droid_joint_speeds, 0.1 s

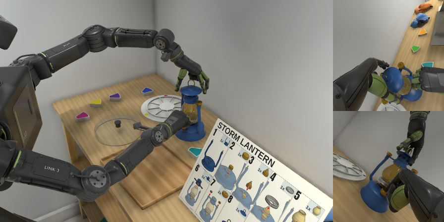R joints 56 -4 -66 57 -163 10 -149, 619 215 68, 46 52 -72, 48 53 70, 0, tips 21 44 81, 17 49 125, 6 44 74, -10 40 66, -22 38 60. L joints 103 40 -98 68 88 -59 18, 654 255 208, 0 0 -100, -98 21 0, 95, tips 15 8 124, 24 -102 126, 6 -102 126, -10 -40 66, -22 -40 59. Torso joints 362. Base. Camera 483 -962 870, 5 85 -53, 100 -7 -2

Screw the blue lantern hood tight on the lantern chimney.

[0.00, 0.00, 0.00, 0.00, 0.00, 0.00, 0.00, 1.00, 0.000, 0.000, 0.000, 0.000, 0.000, 0.000, 0.000, 0.000, 0.000, 0.000, 0.000, 0.000, 0.000, 0.000, 0.000, 0.19, -0.33, -0.32, 0.16, -0.86, -0.72, 2.38, 0.01, 0.000, 0.000, 0.000, 0.000, 0.000, 0.000, 0.000, 0.000, 0.000, 0.000, 0.000, 0.000, 0.000, 0.000, 0.000, 0.000, 0.000, 0.000, 0.00]
